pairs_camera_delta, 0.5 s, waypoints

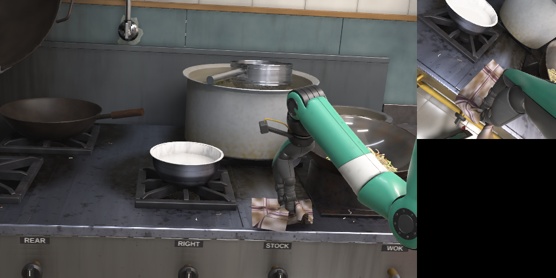R 192 157 1481, 5 100 -2, -13 3 99, 0, tips 21 45 155, 30 63 155, 6 60 155. Camera 1442, 6 -96 -29

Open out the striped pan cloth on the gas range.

position x=-2 y=+44 z=-1 rotation rx=+4.3 ry=+0.0 rz=-0.8 thumb thumb_x=+1 thumb_y=+8 thumb_z=-2 index index_x=+0 index_y=-5 index_z=-1 middle middle_x=+0 middle_y=+0 middle_z=+0
